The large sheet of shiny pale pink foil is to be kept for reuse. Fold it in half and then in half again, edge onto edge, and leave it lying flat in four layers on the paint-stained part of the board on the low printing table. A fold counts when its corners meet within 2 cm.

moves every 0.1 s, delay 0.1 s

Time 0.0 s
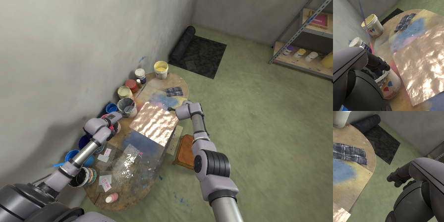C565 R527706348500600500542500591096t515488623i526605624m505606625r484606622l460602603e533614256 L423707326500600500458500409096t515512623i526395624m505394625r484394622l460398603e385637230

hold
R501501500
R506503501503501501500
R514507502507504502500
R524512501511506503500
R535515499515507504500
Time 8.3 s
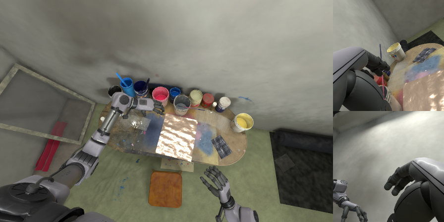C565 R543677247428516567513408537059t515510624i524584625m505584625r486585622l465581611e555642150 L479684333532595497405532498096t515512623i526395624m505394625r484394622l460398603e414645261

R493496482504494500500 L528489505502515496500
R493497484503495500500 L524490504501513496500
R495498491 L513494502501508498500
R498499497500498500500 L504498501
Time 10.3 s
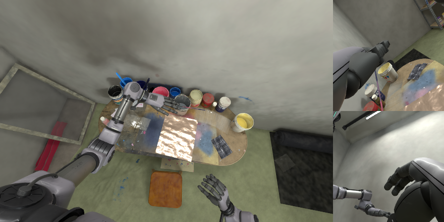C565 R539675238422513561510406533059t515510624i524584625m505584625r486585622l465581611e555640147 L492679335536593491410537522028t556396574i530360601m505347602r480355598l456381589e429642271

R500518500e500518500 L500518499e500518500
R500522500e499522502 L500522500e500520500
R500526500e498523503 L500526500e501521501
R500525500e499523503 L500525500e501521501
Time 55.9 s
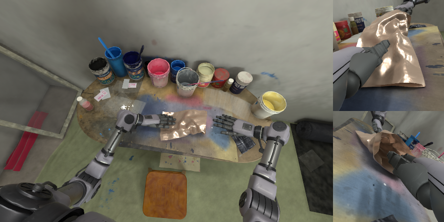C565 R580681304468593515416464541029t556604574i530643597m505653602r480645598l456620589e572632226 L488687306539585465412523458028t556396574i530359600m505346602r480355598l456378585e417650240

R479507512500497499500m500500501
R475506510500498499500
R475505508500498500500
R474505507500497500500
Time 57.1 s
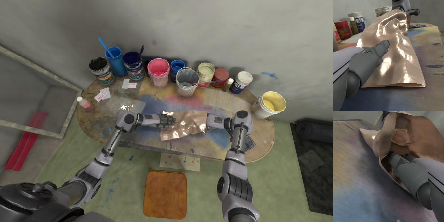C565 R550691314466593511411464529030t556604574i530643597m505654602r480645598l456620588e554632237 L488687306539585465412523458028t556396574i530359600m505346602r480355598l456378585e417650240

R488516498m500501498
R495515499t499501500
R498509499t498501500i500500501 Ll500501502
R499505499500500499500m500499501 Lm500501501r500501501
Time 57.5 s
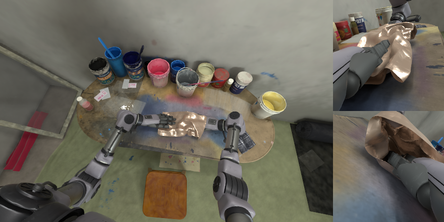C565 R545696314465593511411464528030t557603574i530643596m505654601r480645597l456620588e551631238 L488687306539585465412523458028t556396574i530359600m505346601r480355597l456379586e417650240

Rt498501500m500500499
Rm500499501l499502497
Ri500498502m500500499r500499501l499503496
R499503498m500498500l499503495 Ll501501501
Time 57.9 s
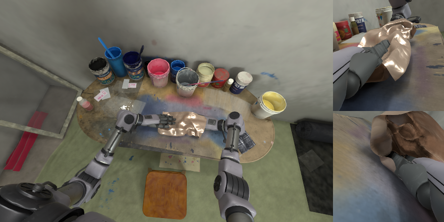C565 R545696314464593511411463527030t556604574i530644596m505655601r480645597l456620588e552631239 L488687306540585465412523458028t556396574i530359600m505347602r480355597l456378586e417650240

Rt500500501i500498502m500499499l499502497 Lr500501501
Ri500498503m500500497r500498502l500500499
Rt501499501m500499500
Rt498501500m500499501
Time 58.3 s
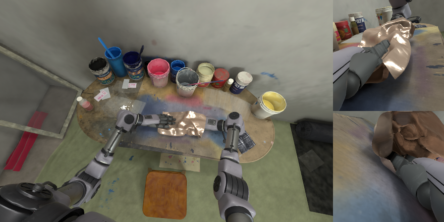C565 R545697314464593511411463528030t555604575i530644596m505654599r480646596l456621587e551631238 L488687306539585465412523458028t556396574i530359600m505347602r480355597l456378585e417650240

Rt501500500m500500502
Ri499496504m500500502l500502497
Rt499500500m500499503r500497503
Rl499502496
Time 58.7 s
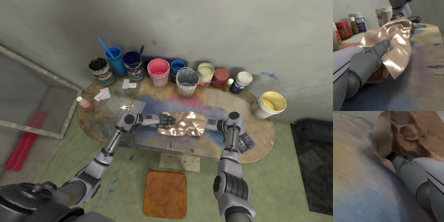C565 R545697314465593511411463527031t556604575i530644596m505655600r480645597l456620588e551631238 L488687306539585465412523458028t556396574i530359600m505347602r480355597l456378585e417650240

Rt500500499i500497503l499503496
Rt501500500m500498502l499503495
Ri500497503
Rm500497503
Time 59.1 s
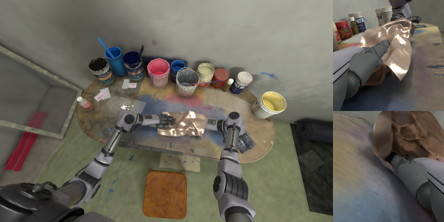C565 R544696314464593511411463527030t555604574i530644596m505655600r480645597l456621587e551631238 L488687306539585465412523458028t556396574i530359600m505347602r480355597l456378585e417650240

Ri500496504r500498503l500502497
Rt501500500 Lr500501502
Rm500497504 L500499500
L499492502
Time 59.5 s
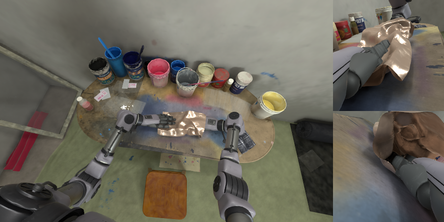C565 R544696314464593511411463527030t556604574i530643596m505654600r480645597l456621587e551631238 L488687306539585465412523458028t556396574i530359600m505347602r480355597l456378585e417650240

Rt498501500m500496504 L498488505r500501500
Rt500499500i499496505r500497503 L497487510r500500499l500499499
Rt499500500m500496504 L496490513r500499498
Rt501500500 L494491515
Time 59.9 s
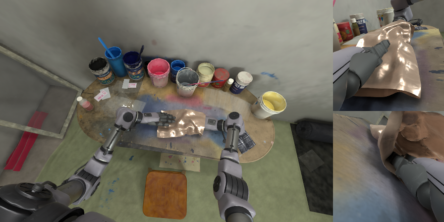C565 R544696314464593511412462528030t556604574i530643596m505654601r480645598l456621587e551631238 L488683308539585464412522458028t556396574i530359600m505347602r480357599l456379586e416650243

Rm500496504 L494492514
Rt499501500 L494493514
Rt501500500m500496505 L495495510
Rt500499500 L497497505
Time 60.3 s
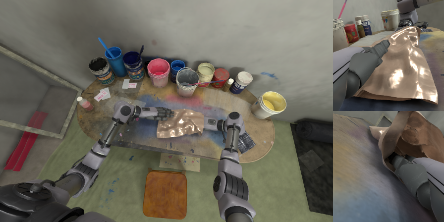C565 R544696314464593512412462527029t556604574i530643597m505653601r480644598l456621587e551631238 L485679315539585464412522458028t556396574i530359600m505347602r480356597l456378586e413648249

Rt501500500
Rt499500500
hold
Ri500497504r500499502
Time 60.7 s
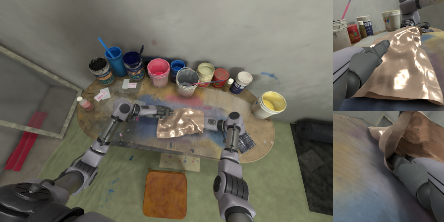C565 R544696314464593512412462527030t556604574i530643597m505654602r480644598l456621587e551631238 L485678316539585464412522458028t556396574i530359600m505347602r480356597l456378586e412647251

hold
L499501498
Ri499496505r500499500
Ri499495505r500500499
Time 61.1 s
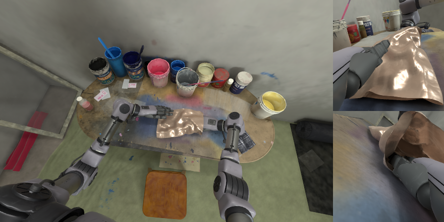C565 R544696314464593511412462527030t555604574i530643597m505654601r480645598l456621587e551631238 L485679316539585464412522458028t556396574i530359600m505347602r480356597l456378586e412647251

Ri499494506
Rr500500499
Ri500497503r500500499
Rr500500499
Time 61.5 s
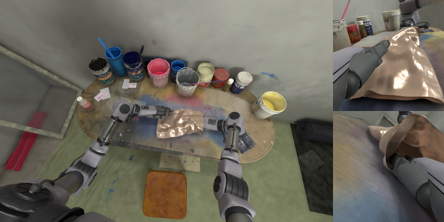C565 R544696314464592512412462527029t555604574i530643598m505653602r480644599l456621587e552631238 L485679316539585464412522458028t556396574i530359600m505347602r480356597l456378586e412647251

Ri500498502r500501497
Rr500500498
Rr500501496
Rr500502495
Rr500504493l500501498
Rr500501499l500502497
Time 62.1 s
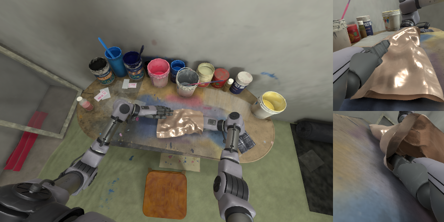C565 R544696314464593512412462528030t555604574i530643597m505654601r480645595l456621587e551631238 L485679316539585464412522458028t556396574i530359600m505347602r480356597l456378586e412647251

Rm500495505l500502498
Rr500498504
Rr500498503l499502497
Rm500495506l500502498
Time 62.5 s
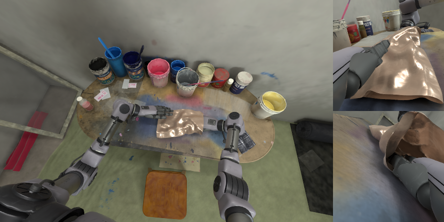C565 R544696314464593511412462528030t555604574i530643597m505654601r480646596l456623585e551631238 L485679316539585464412522458028t556396574i530359600m505347602r480356597l456378586e412647251

hold
hold
Rm500494506
Rl500499501 L499503498500502499500
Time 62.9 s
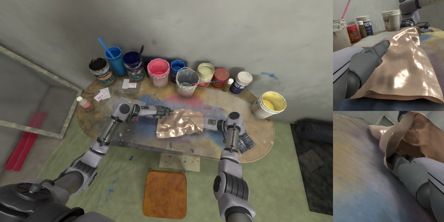C565 R544696314464593511412462528030t555604574i530643597m505654601r480645597l455624584e551631238 L485679316539585464412522458028t556396574i530359600m505347602r480356597l456378586e412647251

L500508496500507496500
L500513494500510494500
Ri499497503l500499501 L500515494500509494500
Rm500494507 L500515495500507496500
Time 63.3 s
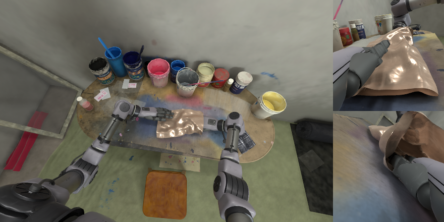C565 R544696314464593511412462527030t555604574i530643597m505654601r480645597l456623585e551631238 L485682314540582460410528467028t556396574i530359600m505347602r480356597l456378586e413647252

L500515497
L500513497
L500507495
L499502493
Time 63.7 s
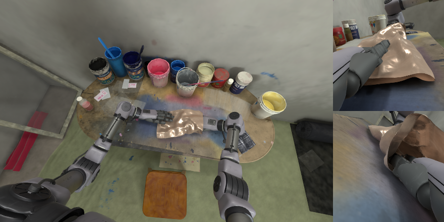C565 R544696314464593511412462527030t555604574i530643597m505654601r480645597l456622586e551631238 L485688313540581458409530471028t556396574i530359600m505347602r480356597l456377585e414647253

L499501492
Rm500493507 L500501491
L500501492
Ri499497504 L500501492
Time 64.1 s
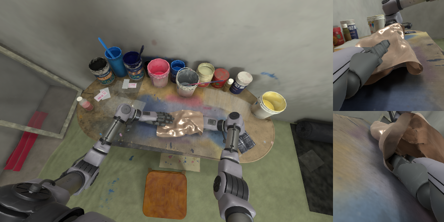C565 R544696314464593511412462527029t555604574i530643597m505654602r480645597l456622586e552631238 L485688310540582459409530471028t556396574i530359600m505347602r480356597l456377584e414648251

L500501492
L500500492
hold
Ll500502502
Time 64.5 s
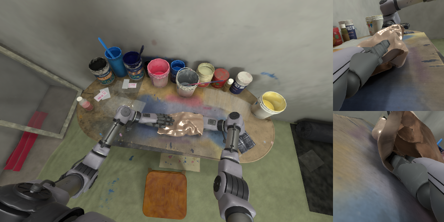C565 R544696314464593511412462527029t555604574i530643597m505653602r480645597l456622586e552631238 L485688307540582459409530471028t556396574i530359600m505347602r480355597l456377584e413648248

Ri500497503
hold
hold
Ll500502502
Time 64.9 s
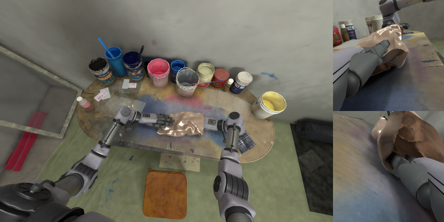C565 R544696314464593511412462527029t555604574i530643597m505653602r480645597l456622586e552631238 L485688307540582459409530471028t556396574i530359600m505347602r480355597l456378585e413648248

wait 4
Rm500493507
Ri500498502
hold
L499497500
Rm500493508 L497489503
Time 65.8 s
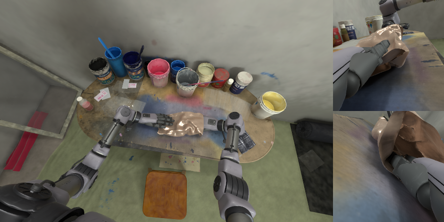C565 R544696314464593511412462527029t555604574i530643597m505653602r480645597l456622586e552631238 L485688307540582459409530471028t556396574i530359600m505347602r480355597l456378585e413648248

L493483507
R501504499m500493508 L487484510l500499499
R501505499 L482487512
L480489514
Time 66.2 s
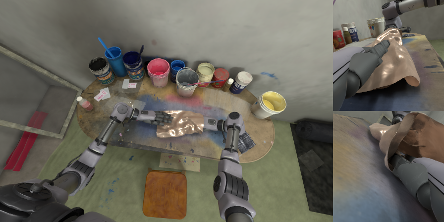C565 R544696314464593511412462527030t555604574i530643597m505654602r480645597l456622586e551631238 L482682310540582458409530471028t556396574i530359600m505347602r480355597l456379586e409646251

R502505498 L482492515500501500500
R503505497499501497500 L486495515502503499500
R503505497499502497500i499497503 L490498515505505499500
R504504497499503497500r500499501 L493501514507507499500
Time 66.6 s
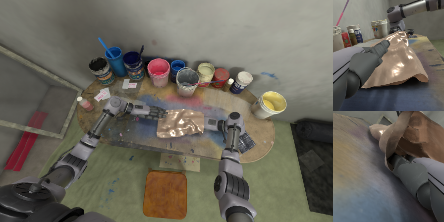C565 R545697314464592512412462527030t555604574i530644596m505654601r480645597l456622586e552631238 L475678316540582458409531473028t556396574i530359600m505347602r480355597l456378586e402642257

R505504497498504497500i499497504 L495503514509509498500
R505504497498504498500i499496505r500499502 L496503515509509498500
R505504497499504498500i499496505 L496503517510509498500
R505504497499504497500 L495503517510509498500
